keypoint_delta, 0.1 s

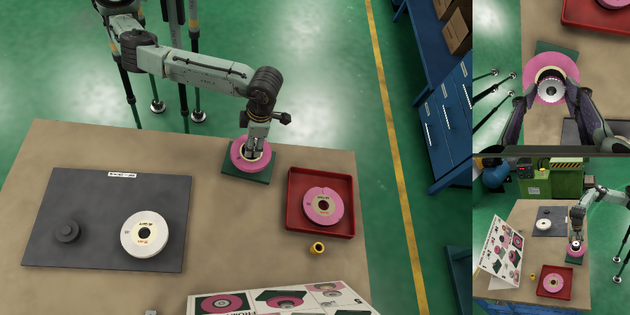R 105 824 512, 0 100 0, 1 0 -100, 51. Camera 951, 6 87 49, 100 -7 0

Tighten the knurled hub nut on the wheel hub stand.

R500500500500500508501500493
